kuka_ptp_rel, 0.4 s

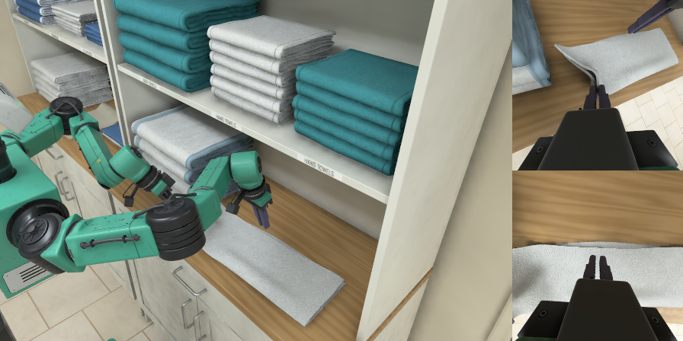R joints 116 53 -121 98 93 -65 42, 569 -269 80, 29 2 -96, 1 -100 -1, 7. L joints 97 27 -106 127 49 -59 104, 439 -102 89, 47 -42 -78, -27 -90 33, 4. Torso joints 679. Camera -37 -865 810, 58 60 -55, 72 -69 0

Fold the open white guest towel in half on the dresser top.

R: PTP_REL {A1 -1.63, A2 4.65, A3 -1.79, A4 -8.57, A5 0.48, A6 1.33, A7 -10.83}
R: GRIP(0.0)
L: GRIP(6.3)
